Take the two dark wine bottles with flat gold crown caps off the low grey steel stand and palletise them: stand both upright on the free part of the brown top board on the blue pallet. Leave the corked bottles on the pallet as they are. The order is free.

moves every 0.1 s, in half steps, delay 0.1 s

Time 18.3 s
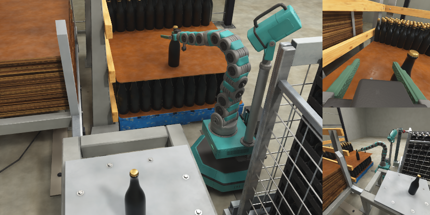C537 R515747784444528578581500558080e588704685

R401484401496472498500
R406486398497472499500
R411488395497470499500
R415490390499470498500
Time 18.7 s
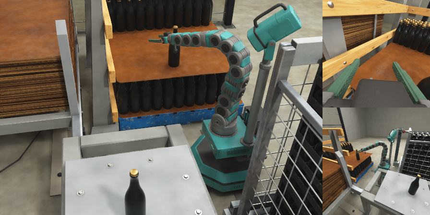C537 R494744761431531565568500573080e585702677

R422490386500470500500
R427492383498470501500
R431492381497472499500
R436492377499472498500
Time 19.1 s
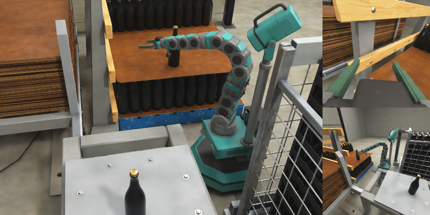C537 R478743736419532549552500585080e584701673

R442492376500470500500
R448492375500470500500
R453490371498470501500
R458490368498470501500
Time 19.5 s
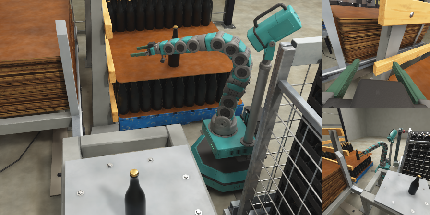C537 R465742709411532532534500594080e583701667

R462492366500470500500
R464494367501470502500
R470494368499472503500
R476494367498472501500
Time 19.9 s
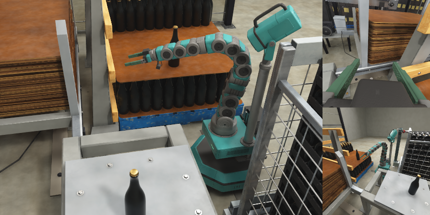C537 R457741680406532513513499599080e581700663

R481494363498470501500
R488496364499470503500
R493498363499472503500
R499498362498472501500
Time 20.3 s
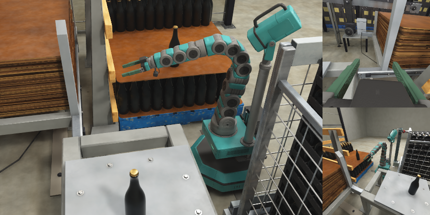C537 R454740650405531494493499600080e579700658

R503496361498472501500
R507494364499472503500
R510494364499472503500
R514494364498472501500
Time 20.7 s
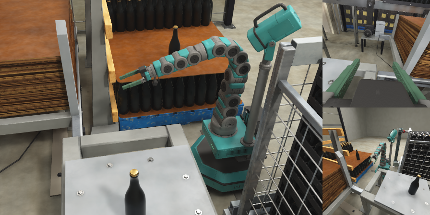C537 R455740619408530476474499597080e576701652

R519494364497474502500
R524494365498474504500
R528496367499474503500
R532500370498474501500
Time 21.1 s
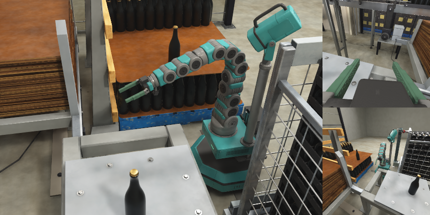C537 R459739589413529459457499590080e573701644

R536500372498474501500
R538496371497474502500
R541494369497476502500
R542498370498476501500
